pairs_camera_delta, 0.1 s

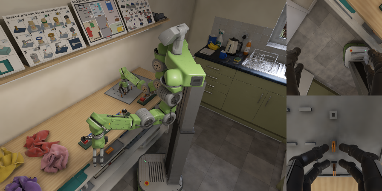R -197 -27 1954, -5 80 60, 86 34 -38, 19, tips 18 -18 147, 18 17 147, -18 16 147, -18 -16 146. L -243 327 1078, -5 80 60, -4 -60 80, 126, tips 18 74 147, 18 -74 147, -18 -74 147, -18 74 147. Base. Camera 2068, 5 -80 -60

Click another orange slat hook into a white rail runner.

R: position x=+0 y=+0 z=+1 rotation rx=+0.1 ry=+0.0 rz=+0.1 grip=-1 thumb thumb_x=+0 thumb_y=+2 thumb_z=+0 index index_x=+0 index_y=-2 index_z=+0 middle middle_x=+0 middle_y=-1 middle_z=+0 ring ring_x=+0 ring_y=+1 ring_z=+0 | L: position x=+0 y=+0 z=+0 | base forward=+0 left=+0 turn_left=+0.0
